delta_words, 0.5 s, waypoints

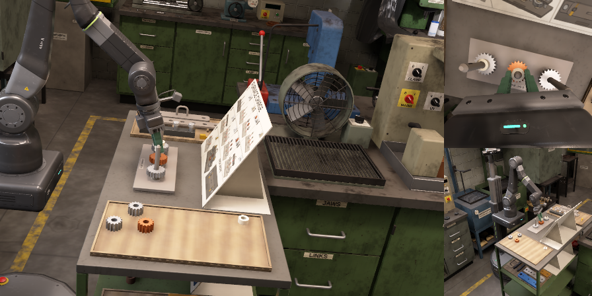R -108 655 1417, 27 96 10, 35 0 -94, 27. Base. Camera 737, 5 41 91, 99 -13 0

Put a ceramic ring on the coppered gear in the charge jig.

R down 20 tipaway 0 close 8 B500500500
